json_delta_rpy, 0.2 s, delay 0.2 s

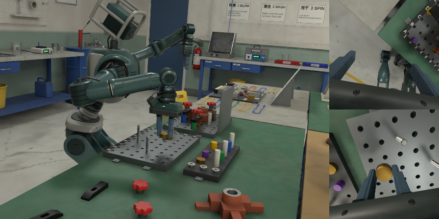R 255 -527 96, 1 -1 -100, -88 48 -1, 31. L 424 225 264, 0 0 -100, 0 -100 0, 110. Base. Camera 139 -1678 467, 9 97 -24, 99 -8 7

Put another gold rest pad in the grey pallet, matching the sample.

{"right": {"position": {"x": -8.7, "y": 3.2, "z": -18.4}, "grip": 0.00}}
